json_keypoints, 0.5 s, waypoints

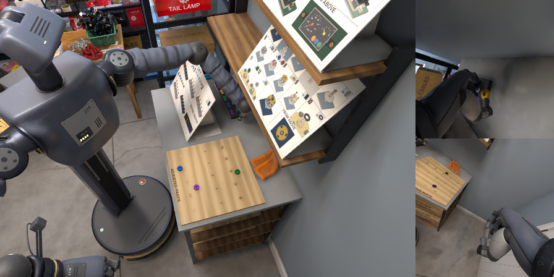R 447 -291 351, 0 1 -100, 75 66 0, 11, tips 17 28 107, 17 66 108, 6 43 74, -10 40 66, -21 39 60. L 408 625 38, -23 -6 -97, 15 -99 2, 11, tips 17 -28 107, 18 -65 107, 7 -45 62, -10 -43 56, -22 -42 51. Base. Camera 738 -232 1082, -31 49 -81, 85 53 -1
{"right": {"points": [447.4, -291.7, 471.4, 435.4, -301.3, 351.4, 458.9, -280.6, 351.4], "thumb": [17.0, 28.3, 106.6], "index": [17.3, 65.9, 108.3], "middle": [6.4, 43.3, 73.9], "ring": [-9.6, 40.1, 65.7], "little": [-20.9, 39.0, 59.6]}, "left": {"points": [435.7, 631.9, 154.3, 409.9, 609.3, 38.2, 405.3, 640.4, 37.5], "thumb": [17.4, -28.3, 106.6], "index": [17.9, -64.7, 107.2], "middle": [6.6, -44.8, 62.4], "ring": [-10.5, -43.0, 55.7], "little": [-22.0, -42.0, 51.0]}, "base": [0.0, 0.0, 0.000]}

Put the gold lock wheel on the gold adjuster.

{"right": {"points": [453.1, -284.2, 471.6, 441.2, -294.0, 351.6, 464.6, -272.7, 351.6], "thumb": [17.0, 28.4, 106.6], "index": [17.1, 65.8, 108.2], "middle": [6.4, 43.4, 73.1], "ring": [-9.6, 40.0, 65.7], "little": [-21.3, 39.1, 58.9]}, "left": {"points": [476.0, 602.3, 154.6, 448.2, 587.2, 38.4, 446.6, 607.2, 37.9], "thumb": [17.4, -32.1, 104.8], "index": [18.7, -59.6, 105.3], "middle": [6.6, -44.8, 62.3], "ring": [-10.7, -43.4, 55.4], "little": [-21.4, -41.3, 51.1]}, "base": [0.0, 0.0, 0.078]}
